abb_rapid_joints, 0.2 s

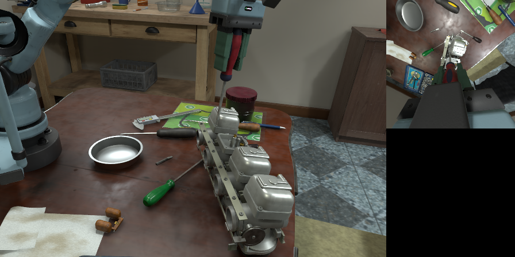R joints 34 42 72 -3 96 -129, 393 -282 259, -12 1 -99, 99 8 -12, 32. Camera 26 -741 424, 47 74 -48, 85 -52 3
MoveAbsJ [34.2,42.0,72.3,-3.4,95.8,-128.8], vmax, fine, tool0;
g_MoveTo 31.6;

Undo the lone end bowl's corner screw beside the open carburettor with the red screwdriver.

MoveAbsJ [34.2,43.8,69.6,-3.2,95.9,-126.3], vmax, fine, tool0;
g_MoveTo 22.0;
